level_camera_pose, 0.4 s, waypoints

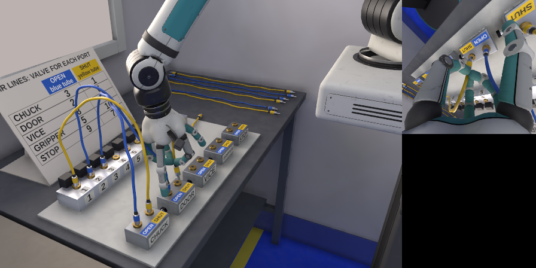R -67 470 727, 18 97 13, -87 10 49, 0, tips 0 -9 134, 90 -29 145, 5 3 131, -5 8 132, -89 -29 145. Base. Camera 1442, 0 47 88, 100 1 0
R483618432518597513413510549000t500500500i500500500m500500500r500500500l500500500 B500500500

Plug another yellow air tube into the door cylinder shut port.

R483617432518597513413510549000t500517483m491492490r509487488l499500499
